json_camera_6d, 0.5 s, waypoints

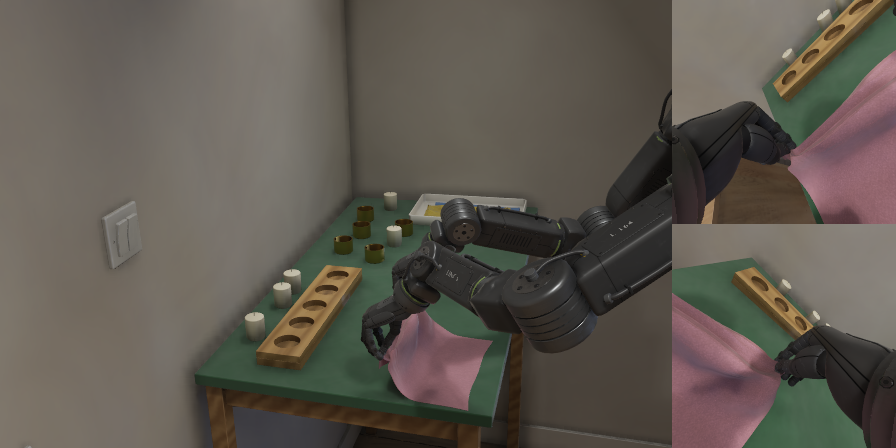R 144 154 1498, 2 93 36, -95 -10 31, 0, tips 15 44 103, 19 52 108, 2 40 104, -10 38 102, -23 73 92. L 83 221 1325, 3 94 35, 95 9 -31, 0, tips 9 -40 102, 18 -38 104, 3 -46 106, -11 -38 102, -23 -40 92. Base. Camera 749, -5 -94 -35
{"right": {"position": [0.144, 0.154, 1.498], "rotation": [-0.324, 0.348, -0.880, -0.946, -0.095, 0.311], "gripper": 0.000, "thumb": [0.015, 0.044, 0.103], "index": [0.019, 0.052, 0.108], "middle": [0.002, 0.040, 0.104], "ring": [-0.010, 0.038, 0.102], "little": [-0.023, 0.073, 0.092]}, "left": {"position": [0.083, 0.221, 1.325], "rotation": [0.323, -0.342, 0.882, 0.946, 0.090, -0.311], "gripper": 0.000, "thumb": [0.009, -0.040, 0.102], "index": [0.018, -0.038, 0.104], "middle": [0.003, -0.046, 0.106], "ring": [-0.011, -0.038, 0.102], "little": [-0.023, -0.040, 0.092]}, "base": [0.000, 0.000, 0.000]}

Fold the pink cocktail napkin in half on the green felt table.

{"right": {"position": [0.095, 0.192, 1.531], "rotation": [-0.323, 0.345, -0.881, -0.934, 0.035, 0.356], "gripper": 0.000, "thumb": [0.018, 0.073, 0.085], "index": [0.016, 0.026, 0.097], "middle": [0.004, 0.034, 0.101], "ring": [-0.011, 0.039, 0.102], "little": [-0.023, 0.073, 0.092]}, "left": {"position": [0.037, 0.259, 1.356], "rotation": [0.320, -0.341, 0.884, 0.935, -0.036, -0.352], "gripper": 0.001, "thumb": [0.017, -0.064, 0.087], "index": [0.015, -0.023, 0.096], "middle": [0.004, -0.035, 0.100], "ring": [-0.011, -0.039, 0.102], "little": [-0.023, -0.040, 0.092]}, "base": [0.000, 0.000, 0.000]}
